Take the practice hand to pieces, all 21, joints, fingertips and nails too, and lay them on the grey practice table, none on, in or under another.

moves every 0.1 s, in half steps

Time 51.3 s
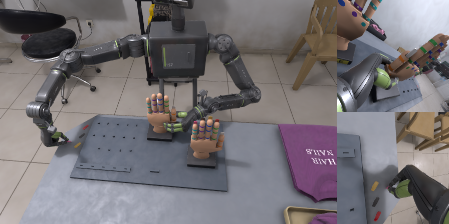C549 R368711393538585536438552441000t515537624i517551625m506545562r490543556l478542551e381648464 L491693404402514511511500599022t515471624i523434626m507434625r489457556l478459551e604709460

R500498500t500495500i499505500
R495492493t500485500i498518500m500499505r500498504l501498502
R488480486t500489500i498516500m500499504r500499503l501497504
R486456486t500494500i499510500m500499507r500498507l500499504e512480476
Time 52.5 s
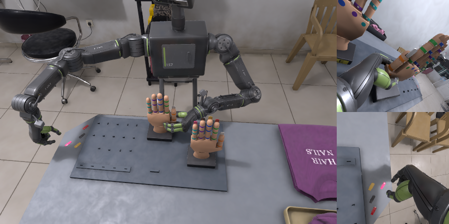C549 R365697389538585536438553441016t515525624i515568625m506543574r490540566l479540559e384642459 L491693404402514511511500599022t515471624i523434626m507434625r489457556l478459551e604709460

Rl500500501
Rt500499500i500502500m500500501
Rt500491502i500511502m499501509
Rt500478502i503522502m498514535
Rt500470500i507530499m497543547
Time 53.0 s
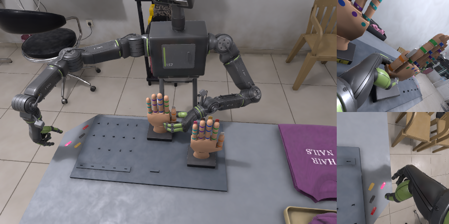C549 R365697389538585536438553441042t515510627i517586628m505549600r490540566l479539559e384642459 L491693404402514511511500599022t515471624i523434626m507434625r489457556l478459551e604709460

Rt500472497i506522498m499557537
Ri506515497m502542515
Rm503522501
Rm502510499
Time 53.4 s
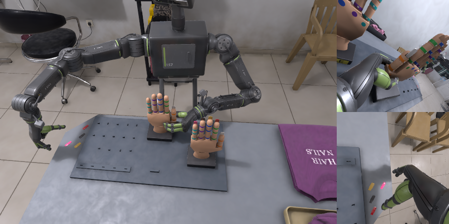C549 R365697389538585536438553441096t515488623i524605624m506602625r490540566l479539559e384642459 L491693404402514511511500599022t515471624i523434626m507434625r489457556l478459551e604709460

Ri500501500
R505496502t500510501i500495501m500492500
R519486505496496502500t500517501i500489501m500487500
R538474508493492503500t500515501i500486501m500487501
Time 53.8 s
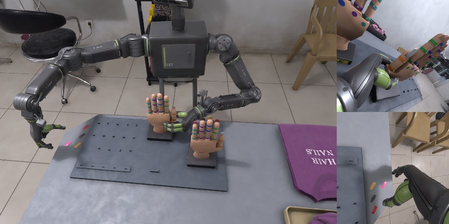C549 R367695390537586536439551439080t515501624i524597626m506595625r490540566l479539559e384642460 L491693404402514511511500599022t515471624i523434626m507434625r489457556l478459551e604709460

R560458510490488506500t500513500i500488500m500488500
R579448513488486507500t500514500i500489500m500488500
R590442514485484506500t500514500i500489500m500488500
R595438515483482507500t500505500i500489500m500489500
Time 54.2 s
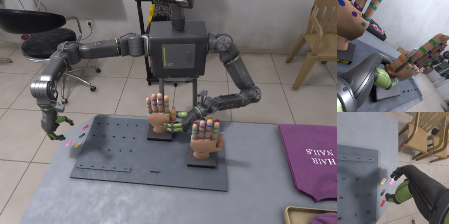C549 R383685392528591530444541428049t515517624i524582626m506580625r490540566l479539559e380641469 L491693404402514511511500599022t515471624i523434626m507434625r489457556l478459551e604709460

R595438515483480507500t500502500i500494500m500495500
R595438515485480506500t500502500i500495500m500496500
R595438515485480506500i500497500
R598438516486482508500t501506499i500495499m500495499l500500499e506476498
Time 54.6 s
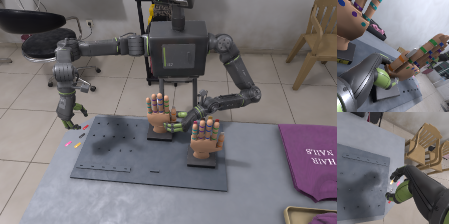C549 R403672394519596522453529416041t515519624i524575626m506574625r490540566l479539559e379639472 L491693404402514511511500599022t515471624i523434626m507434625r489457556l478459551e604709460

R598438516486482508500t501500500i500499500m500499500l500499500e508472492
R596438517485480506500t500499500m500501500e510474487
R595440515485480506500t500499500e514470481
R595440515483482507500e519464477
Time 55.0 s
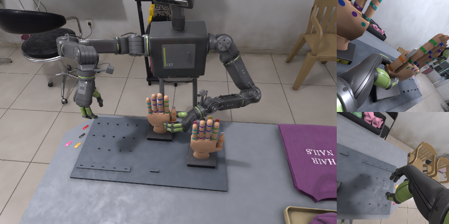C549 R423660396511599513464516408040t515519624i524575626m506574625r490540566l478539559e381632470 L491693404402514511511500599022t515471624i523434626m507434625r489457556l478459551e604709460

R597438514483482507500e523460473
R595440515485480506500e527458471
R596442517486480508500
R596442517486482508500
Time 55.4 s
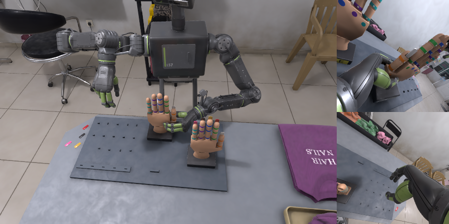C549 R444647399503600502477503403040t515520624i524575626m506574625r490540566l478539559e387623464 L491693404402514511511500599022t515471624i523434626m507434625r489457556l478459551e604710459

R600450517485484506500
R604460515487486505500
R606474517489488505500e558448463
R606486517493490503500e565450462
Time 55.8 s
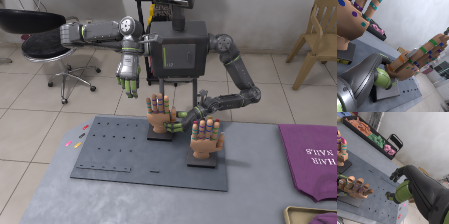C549 R466640401499600494486494401040t515520624i524575626m506574625r490540566l478539559e398612455 L491693404402514511511500599022t515471624i523434626m507434625r489457556l478459551e604710459

R604500515496494502500e568456461
R594510513497496499500
R574512511
R549510508
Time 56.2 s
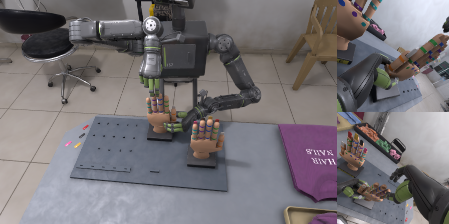C549 R484642403499600492489492401040t515520624i524575626m506574625r490540566l478539559e412605448 L492693404402514511511500599022t515471624i523434626m507434625r489457556l478459551e604710459

R524504505
hold
hold
hold
